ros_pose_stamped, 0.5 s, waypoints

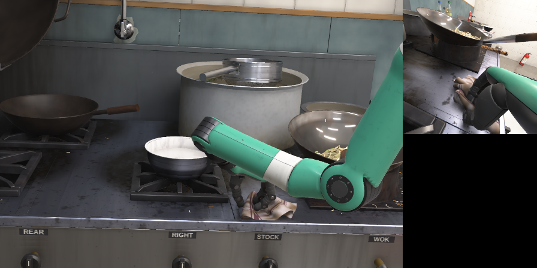R 568 -145 825, 21 -23 -95, -67 -74 4, 22, tips 21 36 153, 30 79 154, 6 77 154. Camera -270 1067 1442, 62 -73 -29, -75 -66 6
pose: {position: {x: 0.5681, y: -0.1448, z: 0.8245}, orientation: {x: 0.921, y: -0.355, z: 0.139, w: 0.073}}
gripper: {position: 0.0223}
thumb: {thumb_x: 0.0214, thumb_y: 0.0356, thumb_z: 0.1530}
index: {index_x: 0.0296, index_y: 0.0794, index_z: 0.1543}
middle: {middle_x: 0.0060, middle_y: 0.0772, middle_z: 0.1543}

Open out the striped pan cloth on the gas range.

pose: {position: {x: 0.5683, y: -0.1447, z: 0.8245}, orientation: {x: 0.921, y: -0.355, z: 0.140, w: 0.073}}
gripper: {position: 0.0067}
thumb: {thumb_x: 0.0216, thumb_y: 0.0432, thumb_z: 0.1531}
index: {index_x: 0.0296, index_y: 0.0715, index_z: 0.1543}
middle: {middle_x: 0.0060, middle_y: 0.0675, middle_z: 0.1543}
